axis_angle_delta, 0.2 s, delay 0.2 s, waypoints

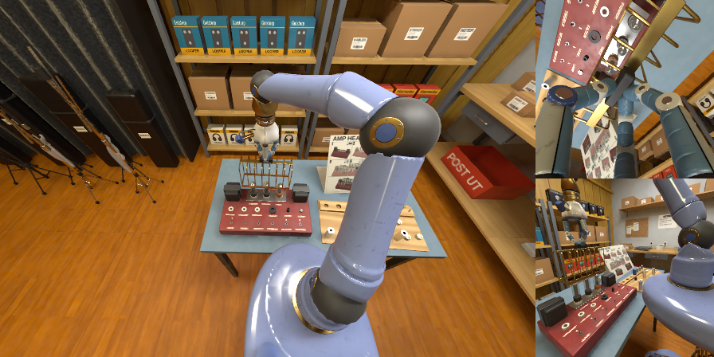R 485 158 323, 0 -1 -100, 100 -2 0, 5, tips 0 -19 146, 3 5 145, -6 5 144. Base. Head 0 52. Camera 15 151 792, 61 0 -79, 0 -100 0

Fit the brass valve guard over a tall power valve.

position: 0.0 0.0 -1.3; rotation: 0.03 0.52 -0.85 0.2; gripper: 3.2; thumb: 0.0 3.1 -1.9; index: -3.2 -2.1 -3.5; middle: 3.1 -1.9 -3.1
base: 0.0 0.1 0.0
head: -0.4 0.0
